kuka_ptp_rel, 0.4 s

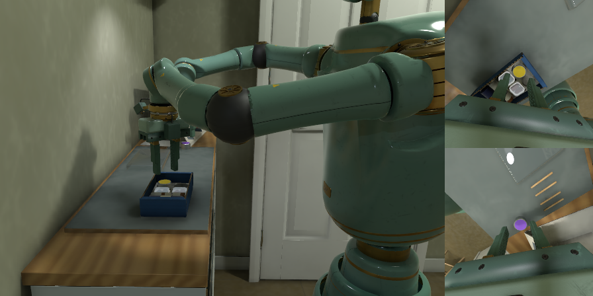R joints 112 60 -111 87 -112 93 -71, 540 -401 69, 0 0 -100, 93 -37 0, 45. L joints 88 5 -75 72 116 -123 54, 550 0 76, 0 0 -100, -79 -61 0, 37. Torso joints 253. Base. Camera 424 818 349, -1 -96 -26, -100 1 1

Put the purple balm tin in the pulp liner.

R: PTP_REL {A1 -0.46, A2 0.07, A3 0.02, A4 -0.38, A5 0.06, A6 -0.47, A7 -0.21}
L: PTP_REL {A1 1.33, A2 4.04, A3 -0.18, A4 4.21, A5 3.10, A6 -1.23, A7 1.69}
